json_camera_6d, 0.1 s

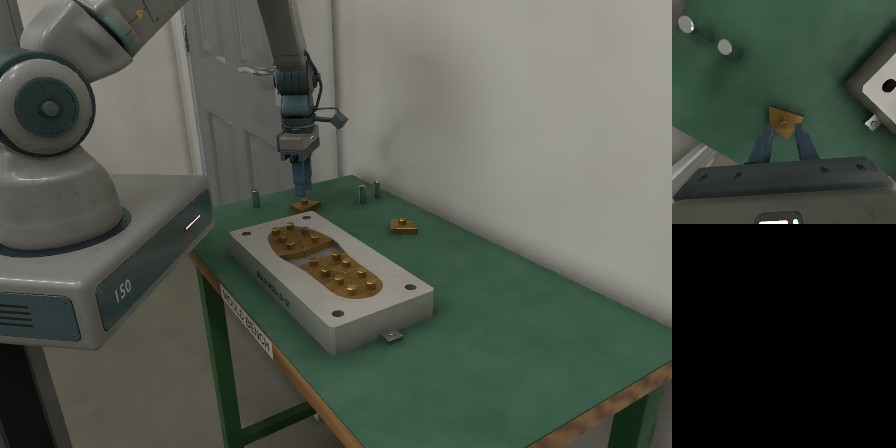R -68 -76 1176, 4 92 40, -27 40 -88, 30. Base. Camera 1231, -4 -91 -40
{"arm": {"position": [-0.068, -0.076, 1.176], "rotation": [0.962, 0.070, -0.263, -0.269, 0.397, -0.878], "gripper": 0.030}, "base": [0.000, 0.000, 0.000]}

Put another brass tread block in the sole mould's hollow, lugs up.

{"arm": {"position": [-0.068, -0.075, 1.177], "rotation": [0.962, 0.069, -0.263, -0.268, 0.398, -0.877], "gripper": 0.030}, "base": [0.000, 0.000, 0.000]}
